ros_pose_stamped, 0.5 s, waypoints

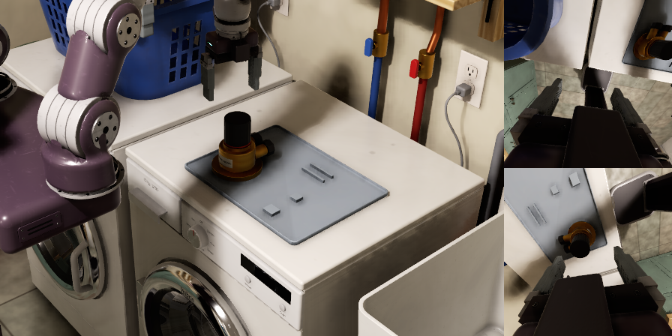R 474 -70 219, -1 0 -100, -98 19 1, 94. L 410 184 291, 0 0 -100, 0 -100 0, 94. Base. Camera -492 -1236 1031, 55 62 -55, 76 -65 2
right_pose: {position: {x: 0.4741, y: -0.0696, z: 0.2194}, orientation: {x: 0.636, y: -0.771, z: -0.002, w: 0.004}}
right_gripper: {position: 0.0940}
left_pose: {position: {x: 0.4098, y: 0.1843, z: 0.2914}, orientation: {x: -1.000, y: 0.000, z: 0.001, w: 0.000}}
left_gripper: {position: 0.0940}
base: {forward: 0.0000, left: 0.0000, turn_left: 0.000}

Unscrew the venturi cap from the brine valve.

right_pose: {position: {x: 0.4992, y: -0.0566, z: 0.1885}, orientation: {x: 0.441, y: -0.898, z: 0.000, w: 0.000}}
left_pose: {position: {x: 0.4094, y: 0.1841, z: 0.2916}, orientation: {x: -1.000, y: 0.000, z: 0.001, w: 0.000}}
base: {forward: -0.0001, left: -0.0002, turn_left: 0.000}
